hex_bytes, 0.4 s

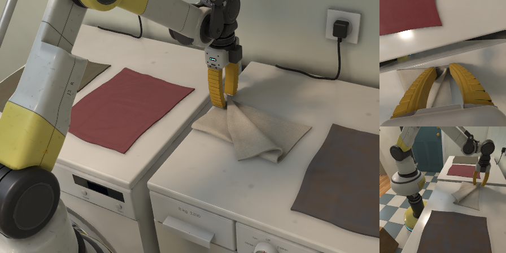R 22 813 1137, 0 100 0, 55 0 84, 36. Camera 830, -5 62 78, 100 8 0

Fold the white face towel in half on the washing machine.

7497256558027FF855ACF
